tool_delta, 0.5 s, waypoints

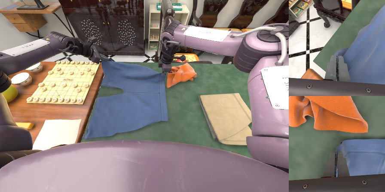R 132 484 490, 1 99 13, 1 13 -99, 3. L -275 448 602, 47 73 50, 49 26 -83, 2. Base. Head 2 58. Camera 1322, 0 85 53, 100 0 0

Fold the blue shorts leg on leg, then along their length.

R500526469502501501497 L507531441488516506498 B500500500 E500500
